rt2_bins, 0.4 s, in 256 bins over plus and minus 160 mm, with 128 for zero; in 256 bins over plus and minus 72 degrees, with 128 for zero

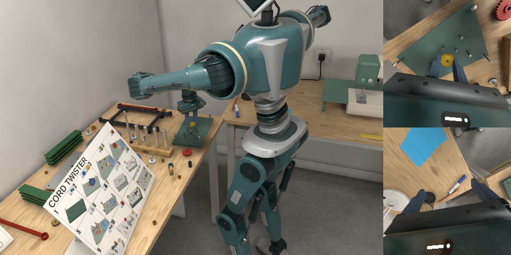R 274 -332 150, 0 0 -100, 0 100 0, 110. L 371 48 69, 0 0 -100, 31 95 0, 28. Base. Camera -526 931 869, 60 -58 -55, -73 -68 -7

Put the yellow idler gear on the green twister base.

0 128 128 128 128 128 128 0 127 127 113 128 128 128 202 128 128 128
